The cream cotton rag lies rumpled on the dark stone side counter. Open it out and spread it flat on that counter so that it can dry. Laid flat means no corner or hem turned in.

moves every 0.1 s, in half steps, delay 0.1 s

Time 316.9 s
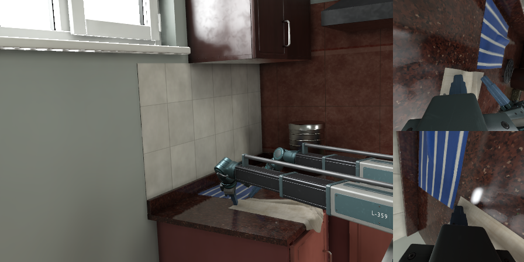C508 R554641705443578526571562467000e602591667 L534641681520578559526438574000e535591623

R505500492500500496500 L505500492497500502500
R504500495498500497500 L503500493497500502500
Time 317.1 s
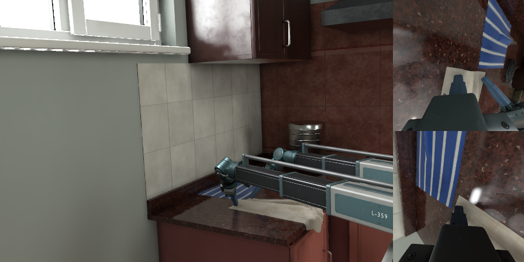C508 R555641704445579525572561467000e602591667 L534641681520579557526439575000e535591623

R501500497498500497500 L501500497
R499500498498500497500 L500500500496500500500
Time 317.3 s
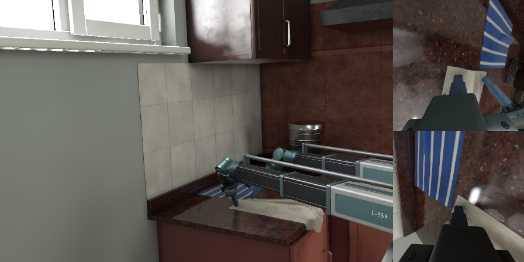C508 R555642704446580525573560466000e602591667 L535642680520580556526440576000e536591623

R501500497500500496500 L502502499496500500500
R502500499500500496500 L501500497497500502500
